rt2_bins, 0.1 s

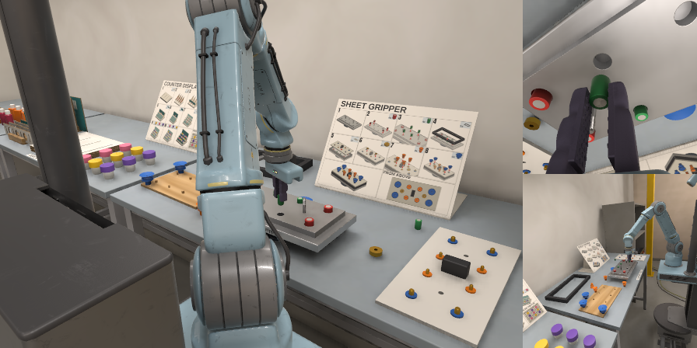R 433 232 974, 1 0 -100, 34 94 0, 15. Base. Camera -245 -325 1370, 69 62 -37, 66 -75 -4

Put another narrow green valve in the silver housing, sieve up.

0 128 128 126 128 128 128 219 128 128 128
